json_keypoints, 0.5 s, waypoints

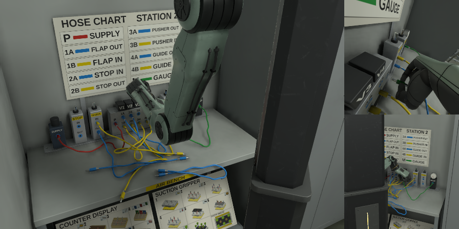R 393 -504 60, 19 -20 -96, -73 -69 -1, 0, tips 22 43 128, 25 67 131, 8 55 74, -14 53 66. Base. Camera -57 642 733, 28 -84 -46, -95 -32 0
{"arm": {"points": [369.6, -480.1, 175.8, 400.1, -496.8, 60.5, 385.6, -510.5, 60.4], "thumb": [22.2, 43.2, 128.3], "index": [24.5, 66.9, 130.7], "middle": [8.4, 54.8, 74.2], "ring": [-13.7, 52.6, 66.2]}, "base": [0.0, 0.0, 0.000]}

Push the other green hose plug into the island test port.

{"arm": {"points": [373.7, -482.8, 176.3, 405.1, -501.7, 61.6, 390.2, -515.6, 61.6], "thumb": [24.2, 54.2, 122.3], "index": [26.5, 54.9, 123.7], "middle": [8.4, 54.3, 74.5], "ring": [-13.7, 52.7, 66.6]}}
